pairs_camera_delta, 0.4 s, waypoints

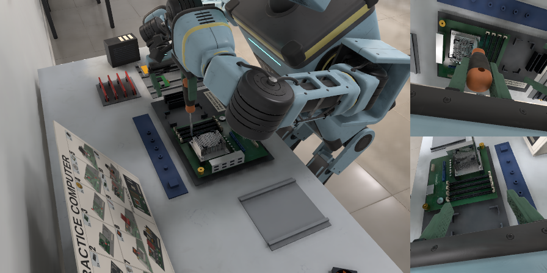R -95 -149 1076, 34 92 -19, -92 28 -29, 90. L -41 -118 905, 2 75 66, -40 -60 69, 32. Base. Camera 732, -2 -75 -66

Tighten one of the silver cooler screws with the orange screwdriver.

L: position x=+0 y=+2 z=+2 grip=-32 | base forward=+0 left=+0 turn_left=+0.0
